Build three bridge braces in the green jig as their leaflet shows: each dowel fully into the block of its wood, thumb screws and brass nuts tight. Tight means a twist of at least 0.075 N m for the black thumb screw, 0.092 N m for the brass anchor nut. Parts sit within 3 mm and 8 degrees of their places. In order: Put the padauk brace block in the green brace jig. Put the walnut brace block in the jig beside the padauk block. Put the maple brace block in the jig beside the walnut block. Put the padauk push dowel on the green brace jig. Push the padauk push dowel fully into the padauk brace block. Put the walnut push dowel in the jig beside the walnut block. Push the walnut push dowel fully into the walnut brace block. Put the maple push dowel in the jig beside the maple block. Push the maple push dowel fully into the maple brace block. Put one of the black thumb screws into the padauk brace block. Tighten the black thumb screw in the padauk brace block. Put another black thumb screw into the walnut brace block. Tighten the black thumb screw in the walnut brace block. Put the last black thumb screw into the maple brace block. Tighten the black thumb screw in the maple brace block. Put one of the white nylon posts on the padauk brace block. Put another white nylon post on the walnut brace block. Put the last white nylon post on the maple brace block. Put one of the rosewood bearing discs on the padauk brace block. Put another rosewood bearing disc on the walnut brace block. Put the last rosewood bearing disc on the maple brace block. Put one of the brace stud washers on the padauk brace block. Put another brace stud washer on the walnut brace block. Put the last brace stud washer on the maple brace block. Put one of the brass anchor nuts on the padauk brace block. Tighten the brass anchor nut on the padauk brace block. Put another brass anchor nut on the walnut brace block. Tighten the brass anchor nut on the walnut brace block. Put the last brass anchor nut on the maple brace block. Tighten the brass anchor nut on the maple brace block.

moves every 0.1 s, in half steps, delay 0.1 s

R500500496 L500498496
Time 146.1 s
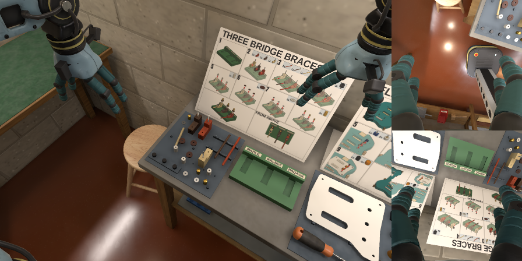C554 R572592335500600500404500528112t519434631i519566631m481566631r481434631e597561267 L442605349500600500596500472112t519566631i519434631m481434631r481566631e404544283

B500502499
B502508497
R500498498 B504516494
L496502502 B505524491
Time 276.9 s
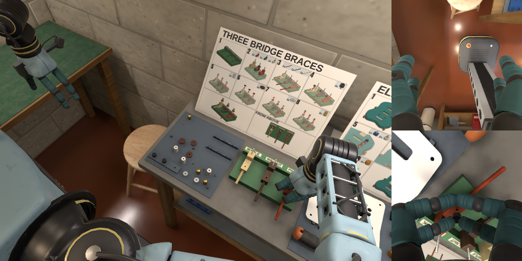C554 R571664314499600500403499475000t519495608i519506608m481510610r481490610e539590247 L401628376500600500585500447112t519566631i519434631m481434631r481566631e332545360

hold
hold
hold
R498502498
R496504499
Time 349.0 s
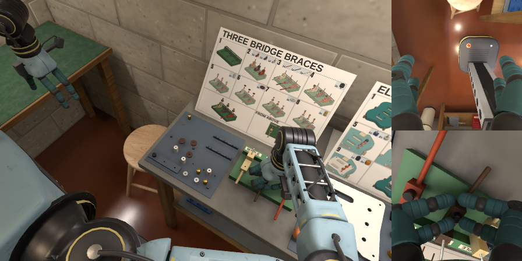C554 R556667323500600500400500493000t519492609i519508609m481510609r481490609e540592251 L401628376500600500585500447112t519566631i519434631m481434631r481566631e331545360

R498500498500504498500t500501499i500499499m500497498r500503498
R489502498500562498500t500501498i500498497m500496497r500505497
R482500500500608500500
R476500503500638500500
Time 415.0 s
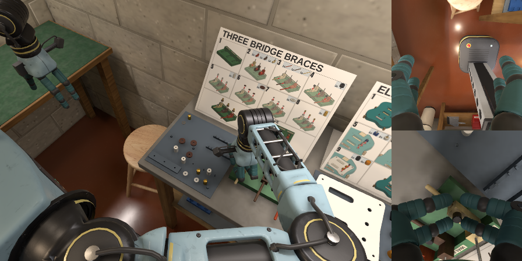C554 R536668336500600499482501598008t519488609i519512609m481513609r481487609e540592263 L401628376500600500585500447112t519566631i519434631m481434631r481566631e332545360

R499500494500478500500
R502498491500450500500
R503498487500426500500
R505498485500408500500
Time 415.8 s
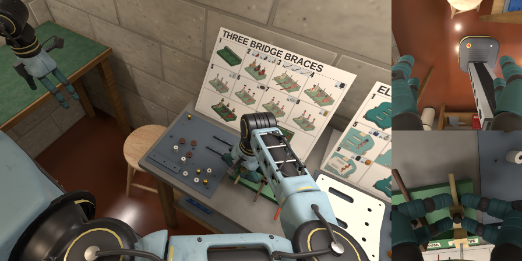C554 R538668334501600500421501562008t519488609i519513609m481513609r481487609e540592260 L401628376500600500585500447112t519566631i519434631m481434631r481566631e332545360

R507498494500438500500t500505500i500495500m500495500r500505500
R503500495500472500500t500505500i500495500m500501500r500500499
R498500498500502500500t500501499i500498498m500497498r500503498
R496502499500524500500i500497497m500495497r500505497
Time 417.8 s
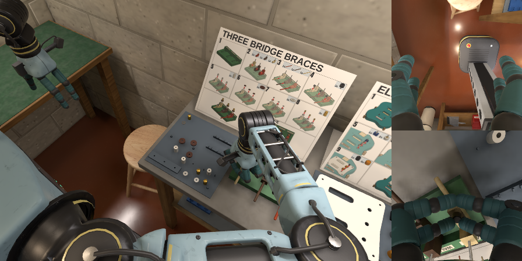C554 R536668335501600500455501589000t519494607i519505607m481510609r481490609e540592262 L401628376500600500585500447112t519566631i519434631m481434631r481566631e332544360

R497504503500536502500r500514490
R497504503500536502500t500506496i500491492m500486489r500514489
R497504503500534502500i500490492r500515489
R497506503500526500500t500506495i500490491m500485488r500515488
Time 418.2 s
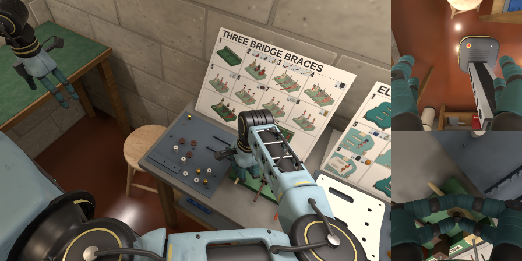C554 R536668336501600500473500596000t519495607i519505607m481510609r481490609e540592262 L401628376500600500585500447112t519566631i519434631m481434631r481566631e332544360

Ri500489491
R498506498t500507495i500489490m500484487r500516487
Rt500507494i500488489m500484486r500517486
Rm500483486
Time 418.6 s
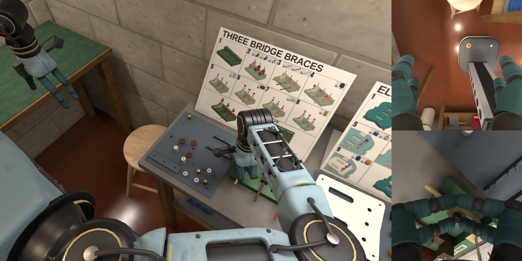C554 R536668337501600500481500598000t519495606i519505607m481510609r481490609e540592263 L401628376500600500585500447112t519566631i519434631m481434631r481566631e332544360

Rm500483485r500518485
R498504498t500508494i500487489m500482485
R498500498
R498498498t500506495i500489490m500484486r500516486
Rt500501499i500496496m500490493r500510493
Rt500495502i500504501m500499499r500501499
Rt500493502i500508502m500502500r500497500
Rt500494502i500507502m500503500
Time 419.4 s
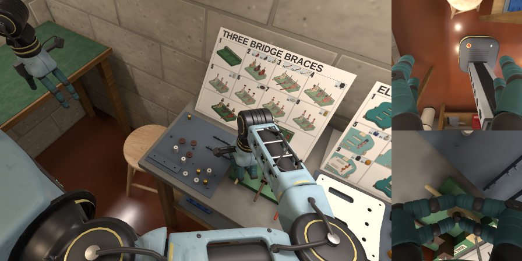C554 R536668336501600500482500598000t519493607i519506607m481510609r481490609e540592263 L401628376500600500585500447112t519566631i519434631m481434631r481566631e332544360

hold
Rt500499501i500502501
hold
hold
R500490498t500497500i500504500m500503500r500497500
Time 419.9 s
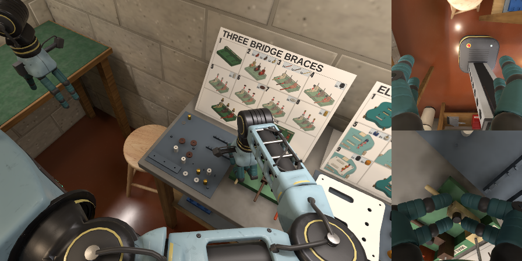C554 R536668336501600500482500598009t519487609i519512609m481513609r481487609e540592263 L401628376500600500585500447112t519566631i519434631m481434631r481566631e332544360

R496482499
R481474498500498500500t500497500i500503500r500497500
R461474498t500496500i500504500m500504500r500496500
R434484500500496500500i500503500m500503500
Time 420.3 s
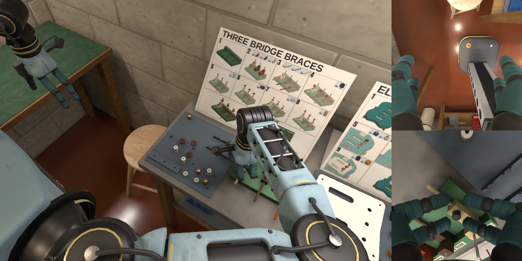C554 R534665336501600500481500598016t519484609i519516609m481516609r481484609e540592262 L401628376500600500585500447112t519566631i519434631m481434631r481566631e332544360

R414500500
R414516500498496500500
R428528499498496502500
R453532500e498508519
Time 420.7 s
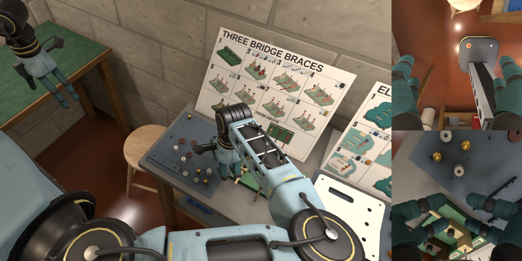C554 R522665337501600499479501598021t519481609i519519609m481518609r481482609e540592264 L401628376500600500585500447112t519566631i519434631m481434631r481566631e332544360

R475528499500498502500
R491518498
hold
hold
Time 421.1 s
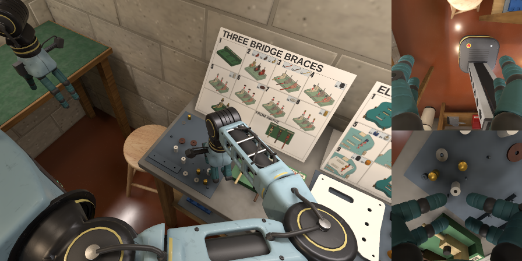C554 R518670337500600499478501598021t519481609i519519609m481518609r481482609e540593267 L401628376500600500585500447112t519566631i519434631m481434631r481566631e332544360

hold
hold
R500508498502500500500
R500518498502498500500
R499526496
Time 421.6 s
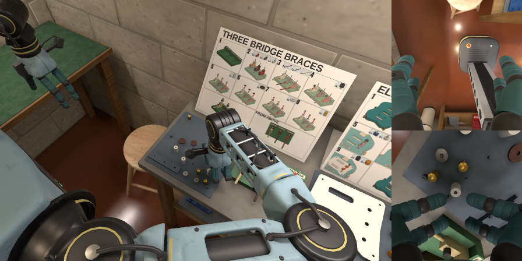C554 R518671337500600500478500598021t519481609i519519609m481518609r481482609e539594267 L401628376500600500585500447112t519566631i519434631m481434631r481566631e332544360

R500530498
R500526498
R500520498
hold
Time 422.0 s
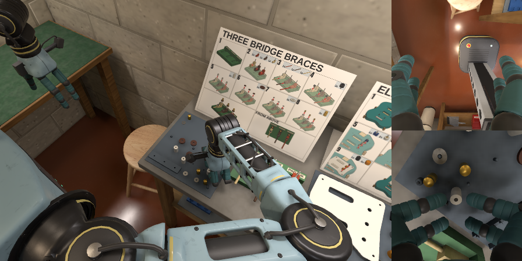C554 R518675337500600500477500597021t519481609i519519609m481518609r481482609e539595267 L401628376500600500585500447112t519566631i519434631m481434631r481566631e332544360

hold
hold
Rt500505500i500495500m500495500r500505500
hold
Rt500505500i500495500m500495500r500505500
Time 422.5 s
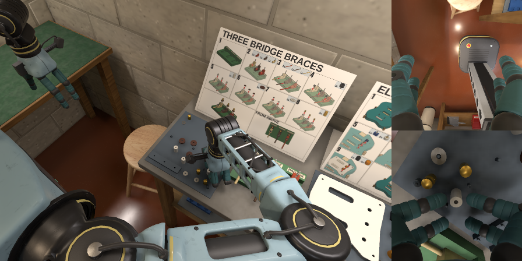C554 R518676337500600500478500597019t519482609i519518609m481518609r481482609e539596268 L401628376500600500585500447112t519566631i519434631m481434631r481566631e332544360

Rt500505500i500495500m500495500r500505500
Rt500505500i500495500m500495500r500505500
Rt500500499i500500499m500495500r500505500
Rt500499499i500501499m500495500r500505500
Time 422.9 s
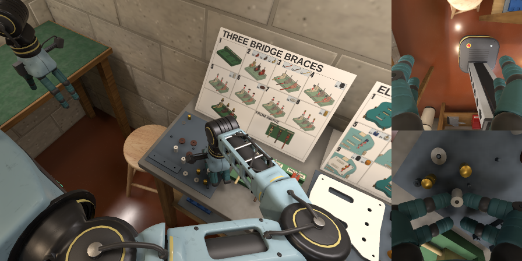C554 R518676337500600500478500597009t519488610i519513610m481511609r481489609e539596268 L401628376500600500585500447112t519566631i519434631m481434631r481566631e332544360

Rm500495500r500505500
Rt500501499i500499499m500500499r500500499
Rt500503499i500496498m500499498r500501498
Rt500504498i500494497m500497497r500503497
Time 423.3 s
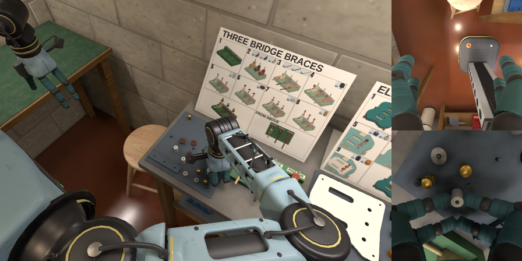C554 R518676337500600500478500597011t519487609i519514609m481507609r481493609e539596268 L401628376500600500585500447112t519566631i519434631m481434631r481566631e332544360

hold
hold
R500494498i500495497m500497498r500503498
R500488498500502500500
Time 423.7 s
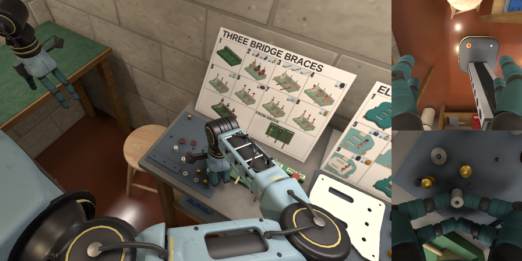C554 R518676337500600500478500597008t519488609i519513609m481506608r481494608e539596268 L401628376500600500585500447112t519566631i519434631m481434631r481566631e332544360

R502474498
R507460496
R531438493
R557420490
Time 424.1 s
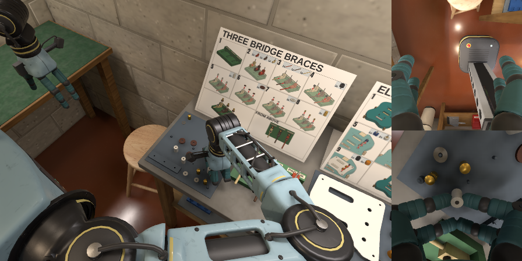C554 R518673337500600500478500598008t519488609i519513609m481506608r481494608e539595267 L401628376500600500585500447112t519566631i519434631m481434631r481566631e332544360

R589414485
R611418482
R626428479
R634436477500502500500e502474473
